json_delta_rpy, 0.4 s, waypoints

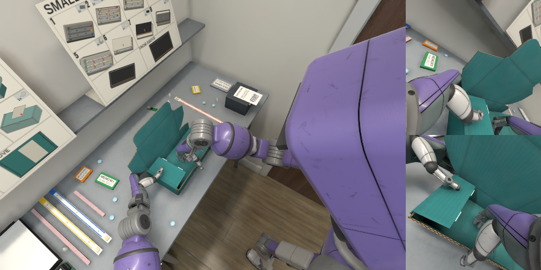R 510 -69 881, -32 -1 -95, 94 7 -32, 75, tips 15 0 125, 21 93 125, 4 89 125, -12 84 122. L 589 43 922, 6 -95 -30, -97 -13 19, 45, tips 18 -20 124, 21 -78 125, 4 -82 125, -12 -88 121. Base. Camera 253 192 1620, 34 -44 -83, -79 -62 0

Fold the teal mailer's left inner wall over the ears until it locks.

{"right": {"position": {"x": -6.4, "y": -1.7, "z": -13.1}, "rotation": {"roll": -1.0, "pitch": 3.1, "yaw": 0.2}, "grip": 0.75, "thumb": {"thumb_x": 0.2, "thumb_y": 1.5, "thumb_z": 0.7}, "index": {"index_x": 0.0, "index_y": -5.0, "index_z": 0.9}, "middle": {"middle_x": 0.0, "middle_y": 0.5, "middle_z": 0.0}, "ring": {"ring_x": 0.0, "ring_y": -0.2, "ring_z": 0.0}}, "left": {"position": {"x": -0.4, "y": -3.6, "z": -6.0}, "rotation": {"roll": 3.0, "pitch": -6.2, "yaw": 1.9}, "grip": 0.19, "thumb": {"thumb_x": -1.6, "thumb_y": -13.7, "thumb_z": -2.5}, "index": {"index_x": 0.2, "index_y": 12.7, "index_z": -1.2}, "middle": {"middle_x": 0.0, "middle_y": 9.7, "middle_z": -0.9}, "ring": {"ring_x": 0.0, "ring_y": 3.8, "ring_z": 0.0}}, "base": {"forward": 0.0, "left": -0.1, "turn_left": 0.0}}
